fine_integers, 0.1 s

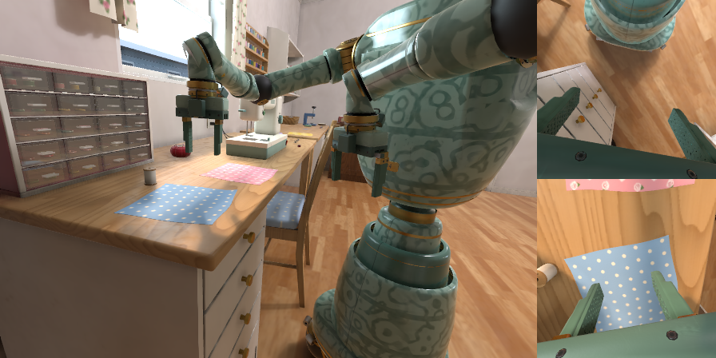R 578 -203 869, 1 0 -100, -80 59 0, 60. L 292 20 824, -11 0 -99, 0 100 0, 110. Camera 737 401 983, -48 -83 -28, -87 48 6
57841,-20328,86924,-14115,27961,4,6030,29168,1984,82436,7,-30361,6,11000

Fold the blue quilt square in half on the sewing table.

57789,-20319,86808,-14137,27980,29,6030,29145,2030,81791,5,-30229,43,11000
